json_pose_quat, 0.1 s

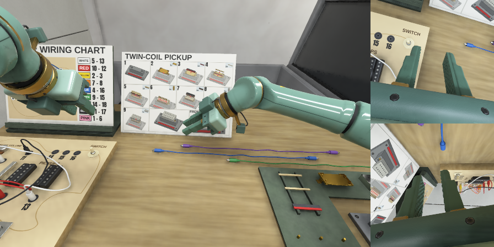R 629 -137 101, 36 69 -63, -93 29 -21, 24. L 595 122 217, 59 -17 -79, -27 -96 0, 32. Base. Head -14 34. Camera 192 -22 418, 80 -20 -56, -24 -97 0
{"right": {"position": [0.629, -0.137, 0.101], "rotation": [0.396, -0.569, 0.700, 0.172], "gripper": 0.024}, "left": {"position": [0.595, 0.122, 0.217], "rotation": [0.044, 0.937, -0.130, 0.320], "gripper": 0.032}, "base": [0.000, 0.000, 0.000], "head": [-0.243, 0.593]}

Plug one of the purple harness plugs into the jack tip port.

{"right": {"position": [0.639, -0.142, 0.083], "rotation": [0.399, -0.511, 0.734, 0.203]}, "head": [-0.242, 0.593]}
